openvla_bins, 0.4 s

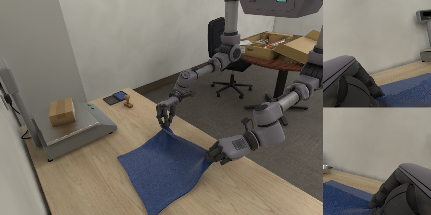R 24 74 972, -5 98 -18, -76 -15 -63, 1, tips 12 39 125, 21 52 126, 5 58 124, -12 43 56, -28 40 51. L 169 176 777, -59 60 54, 74 14 66, 0, tips 15 -37 126, 21 -51 126, 5 -48 125, -12 -43 55, -28 -40 51. Base. Camera 649, -7 -86 -51

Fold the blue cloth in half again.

163 144 163 128 128 128 0 128 128 128 128 128 128 128 128 128 128 128 128 128 128 128 163 144 163 128 128 128 0 128 128 128 128 128 128 128 128 128 128 128 128 128 128 128 128 128 128
